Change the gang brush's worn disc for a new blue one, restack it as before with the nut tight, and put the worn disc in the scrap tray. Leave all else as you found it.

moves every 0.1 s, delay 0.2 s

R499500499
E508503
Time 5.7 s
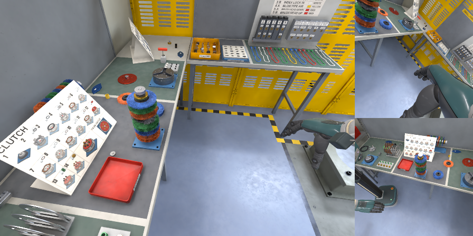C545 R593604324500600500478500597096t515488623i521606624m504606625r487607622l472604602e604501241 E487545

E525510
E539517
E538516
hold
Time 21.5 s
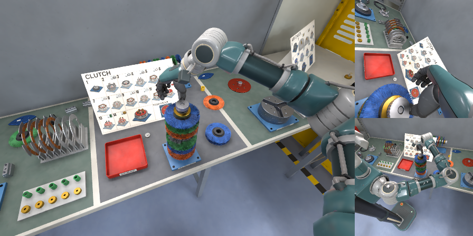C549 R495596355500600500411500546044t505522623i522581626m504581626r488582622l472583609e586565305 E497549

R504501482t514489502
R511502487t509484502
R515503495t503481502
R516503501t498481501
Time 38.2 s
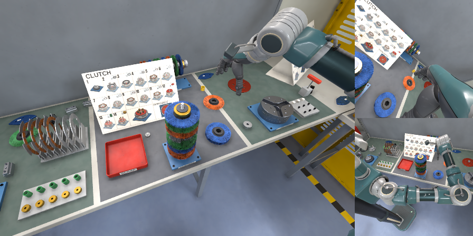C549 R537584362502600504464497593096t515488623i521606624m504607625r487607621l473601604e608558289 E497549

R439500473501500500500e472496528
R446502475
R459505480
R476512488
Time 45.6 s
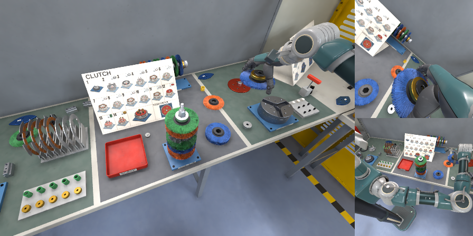C549 R580599381502600505463496593096t516481619i521616618m504615620r488611620l472609599e613563280 E497549

R517564506
R510567503
R503568501e488526508
R498567499501499500500e486527509
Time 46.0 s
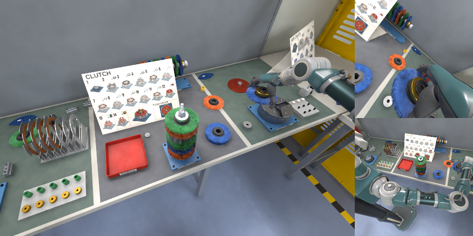C549 R591626386502600504464497593096t515480619i521616618m504615620r488611620l472608599e610573281 E497549

R496561498e484528510
R496553498e482527510
R497539498e484521509
R497525498
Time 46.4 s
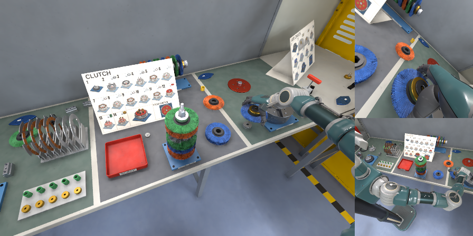C549 R592654387502600505463496593096t515480619i521616618m504615620r488611620l472608599e604584285 E497549

R498511498
hold
hold
hold
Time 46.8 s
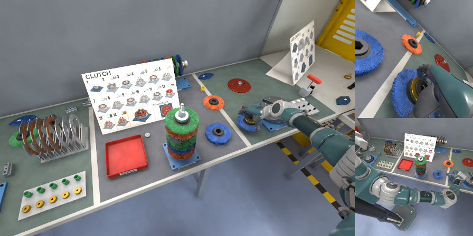C549 R592664387502600505463496593096t515480619i521616618m504615620r488611620l472608599e602588286 E497549

Rt498509503i499491504r500496501
hold
R498497498
R497496498
hold
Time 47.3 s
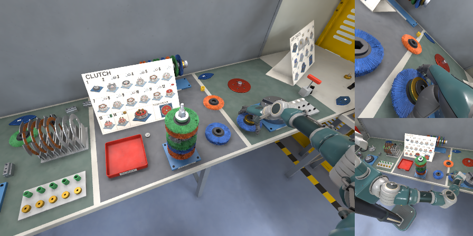C549 R592664387503600505463496593096t515480619i521616618m504615620r487610620l472608599e602587286 E497549

hold
R499498498
R499499498
R499504498
R498509498
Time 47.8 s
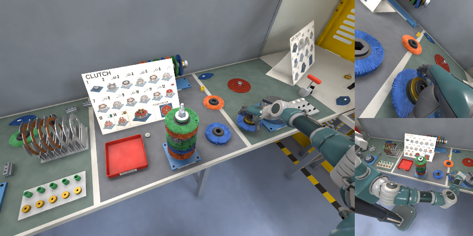C549 R592664387503600505463496593096t515480619i521616618m504615620r487610620l472608599e602587286 E497549

R498510498t498509503i499492503r501496502
R498507499
hold
Rm500496501r501498500
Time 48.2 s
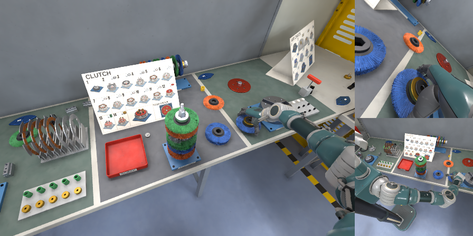C549 R592668387502600505463496593096t515480619i521616618m504615620r487610620l472608599e600590286 E497549

R499501498
hold
R499502498499500500500t499507502i500494502m500497500r501497501
R499501498t500502501i500498501m500499500r500499501
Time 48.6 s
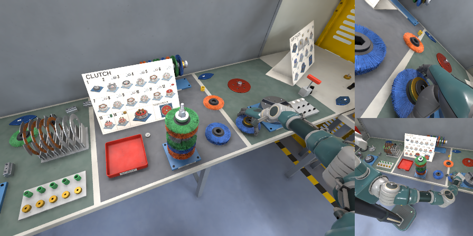C549 R592668387503600506463496593096t515480619i521616618m504614620r488610620l472608599e600590287 E497549

Rt500499500i500501500m500501500r500501500
R498500498t500498499i500501500m500501500r500501499l500502499
R498499498t498498499i500501499m500502499r500502499l500503498
Rt503498498i500501498m500502498r500503498l500503498
